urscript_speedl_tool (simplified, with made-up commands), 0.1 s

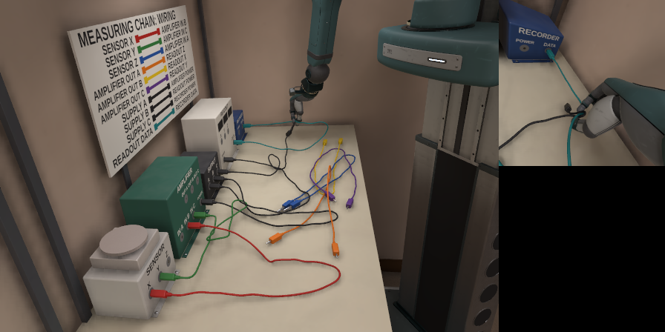R 133 493 1352, -10 100 -2, -28 0 96, 2, tips 16 36 122, 17 64 124, 6 43 71. Base. Camera 567, -4 44 90, 100 9 0

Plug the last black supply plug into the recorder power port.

speedl(in_tool([0.053, -0.041, 0.061, -0.20, 0.65, 0.63]), a=5)
rq_move(255)
set_thumb([0.003, -0.028, 0.016])
set_index([0.004, 0.025, 0.010])
set_middle([0.000, 0.000, -0.010])
set_base([0.000, 0.000, 0.00])
